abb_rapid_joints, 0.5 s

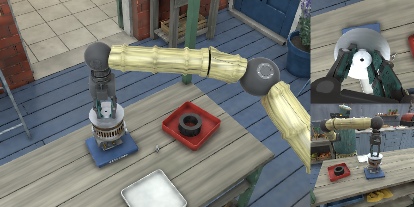R joints 119 16 67 60 -59 -92 -95, 916 -49 990, 0 1 -100, -72 -70 -1, 37. Torso joints 402. Base. Camera 277 428 1808, 46 -53 -71, -75 -66 0
MoveAbsJ [119.0,15.5,66.7,59.8,-58.6,-91.7,-95.3], vmax, fine, tool0;
g_MoveTo 36.6;
Set_torso [402.0];
Set_base [0.0,0.0,0.0];

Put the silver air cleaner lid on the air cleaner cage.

MoveAbsJ [118.2,16.0,65.7,61.4,-58.7,-89.8,-94.7], vmax, fine, tool0;
g_MoveTo 0.2;
Set_base [0.2,0.0,0.0];
